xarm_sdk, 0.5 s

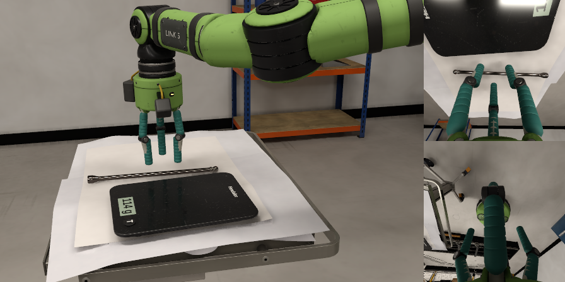R 516 -329 995, 0 0 -100, 0 -100 0, 102. L 599 294 847, -1 0 -100, 29 96 0, 46. Camera 61 883 1150, 55 -76 -33, -81 -58 -2
right.set_servo_cartesian([516.4, -329.5, 994.5, -180.0, 0.0, -0.1])
right.set_gripper_position(849)
left.set_servo_cartesian([599.0, 294.2, 846.5, 179.9, -0.4, 163.4])
left.set_gripper_position(383)

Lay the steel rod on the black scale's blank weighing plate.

right.set_servo_cartesian([515.9, -329.3, 994.9, -179.9, 0.1, -0.1])
right.set_gripper_position(850)
left.set_servo_cartesian([614.9, 282.1, 837.4, 179.9, 0.0, 162.7])
